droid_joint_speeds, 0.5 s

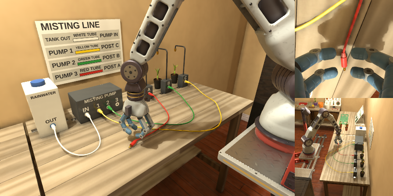R joints -40 35 117 4 27 -163, 665 322 38, -1 4 -100, -94 -33 0, 21, tips 19 -19 131, 18 19 130, -18 18 131, -18 -19 131. Torso joints 380. Base. Camera 205 622 443, 72 -56 -42, -62 -78 -2

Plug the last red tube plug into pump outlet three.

[-0.01, 0.12, 0.03, -0.02, -0.21, -0.04, 0.83, 0.000, 0.000, 0.000, 0.000, 0.000, 0.000, 0.000, 0.000, 0.000, 0.000, 0.000, 0.000, 0.000, 0.000, 0.000, 0.000]
